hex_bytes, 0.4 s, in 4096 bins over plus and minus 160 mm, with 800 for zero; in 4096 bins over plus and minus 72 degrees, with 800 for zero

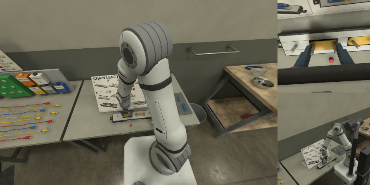R -90 661 343, 0 100 0, 99 0 13, 58. Base. Camera 1580, 0 77 64, 100 0 0

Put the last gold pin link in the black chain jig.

7FA80981B8008008008BB800800800
